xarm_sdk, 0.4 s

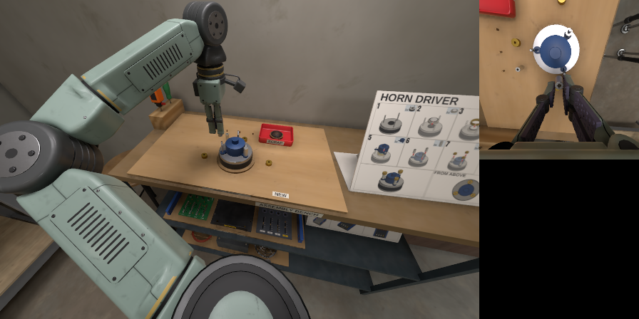R 665 79 159, 0 0 -100, -100 9 0, 13. Base. Camera 237 1 438, 71 1 -70, 2 -100 0
arm.set_servo_cartesian([664.8, 78.6, 159.1, -179.8, 0.2, -95.2])
arm.set_gripper_position(93)
base.move(0.0, 0.0, 0.0)

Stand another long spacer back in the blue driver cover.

arm.set_servo_cartesian([653.9, 72.6, 151.2, -180.2, 0.1, -97.7])
arm.set_gripper_position(54)
